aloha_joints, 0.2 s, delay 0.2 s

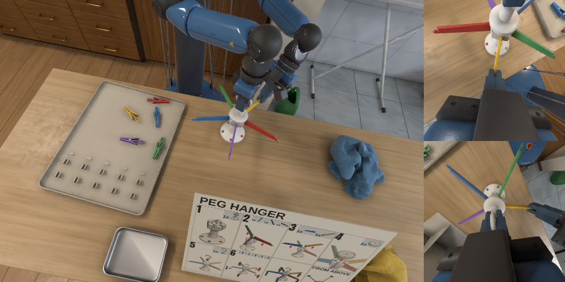R joints -31 22 88 0 -109 168, 491 31 993, 0 -1 -100, -68 73 -1, 11. L joints 5 -9 107 30 -84 -66, 435 135 926, 26 -47 -84, -88 -48 -1, 4. Torso joints 806. Camera 852 -205 1556, -41 19 -89, 24 97 9
[0.084, -0.160, 1.872, 0.518, -1.470, -1.151, 0.04, -0.543, 0.376, 1.532, -0.007, -1.910, 2.933, 0.12, 0.806]

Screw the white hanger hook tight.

[0.084, -0.161, 1.871, 0.519, -1.468, -1.150, 0.00, -0.543, 0.377, 1.532, -0.006, -1.912, 2.958, 0.69, 0.806]
